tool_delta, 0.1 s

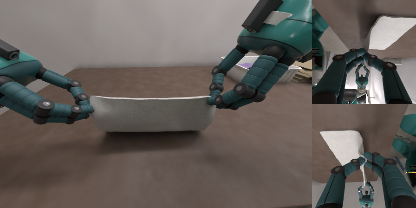R 116 113 165, -38 92 -3, 6 0 -100, 0, tips 0 -6 143, 12 7 146, -12 7 145. L -136 127 151, 74 67 3, -6 1 100, 0, tips 0 6 144, 12 -4 145, -12 -7 146. Base. Head -4 38. Camera 253, 0 61 79, 100 0 0

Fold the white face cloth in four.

R501497501t500510495i500490495m500490496 L501502501t500496498i500502499m500505498 B500500500 E500499
